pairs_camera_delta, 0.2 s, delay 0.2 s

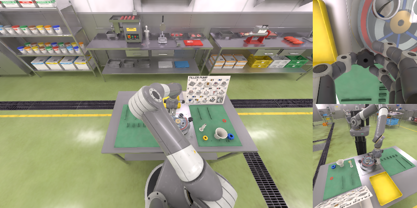R 126 64 948, 0 61 80, -9 79 -60, 37, tips 0 -29 176, 30 22 177, 0 31 179, -30 21 176. Base. Camera 911, 0 -60 -80

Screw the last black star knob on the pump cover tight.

position x=+0 y=+0 z=+0 grip=+14 thumb thumb_x=+0 thumb_y=-9 thumb_z=+0 index index_x=+0 index_y=+12 index_z=+1 middle middle_x=+0 middle_y=+5 middle_z=-1 ring ring_x=+0 ring_y=+14 ring_z=+1
